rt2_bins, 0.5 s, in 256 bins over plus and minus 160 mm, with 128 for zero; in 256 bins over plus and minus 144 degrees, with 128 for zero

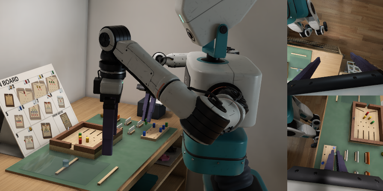R 262 -424 85, 14 35 -93, 94 -35 0, 10. L 358 361 289, 0 0 -100, 0 100 0, 128. Base. Camera 280 1494 733, 0 -96 -27, -100 -2 7

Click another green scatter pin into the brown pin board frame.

0 200 171 138 128 128 128 254 128 128 128 128 128 128 0 128 128 128
